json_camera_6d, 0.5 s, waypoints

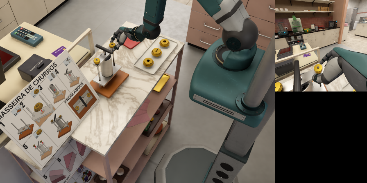R -114 -220 1350, -66 59 47, -21 -74 64, 27, tips 15 18 124, 15 76 125, 6 43 74. Base. Camera 1135, 0 -62 -78
{"arm": {"position": [-0.114, -0.220, 1.350], "rotation": [-0.722, -0.322, -0.613, -0.212, -0.740, 0.639], "gripper": 0.027, "thumb": [0.015, 0.018, 0.124], "index": [0.015, 0.076, 0.125], "middle": [0.006, 0.043, 0.074]}, "base": [0.000, 0.000, 0.000]}

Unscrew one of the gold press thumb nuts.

{"arm": {"position": [-0.114, -0.221, 1.350], "rotation": [-0.714, -0.334, -0.616, -0.207, -0.739, 0.641], "gripper": 0.019, "thumb": [0.015, 0.023, 0.124], "index": [0.015, 0.071, 0.125], "middle": [0.006, 0.043, 0.074]}, "base": [0.000, 0.000, 0.001]}
